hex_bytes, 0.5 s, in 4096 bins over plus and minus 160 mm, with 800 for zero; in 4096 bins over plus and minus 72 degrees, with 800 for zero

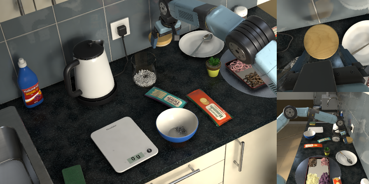R 20 1142 1586, -17 94 31, 88 0 47, 92. Camera 1245, -5 67 74, 100 8 0

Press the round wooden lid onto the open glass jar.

67C4D73988537F771C1B4
